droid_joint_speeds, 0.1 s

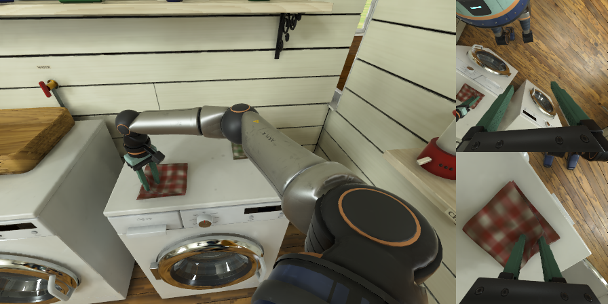R joints 85 33 -92 64 88 -83 30, 561 -251 867, 1 0 -100, 0 100 0, 28. L joints 134 38 -96 97 127 -106 63, 368 162 1182, 0 0 -100, 0 100 0, 80. Torso joints 327. Camera 93 -66 1358, 49 -60 -63, -78 -63 0

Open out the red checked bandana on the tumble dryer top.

[-0.01, 0.08, 0.01, 0.04, -0.02, 0.02, -0.06, 0.78, 0.00, 0.00, 0.00, 0.00, 0.00, 0.00, 0.00, 0.00, 0.000]
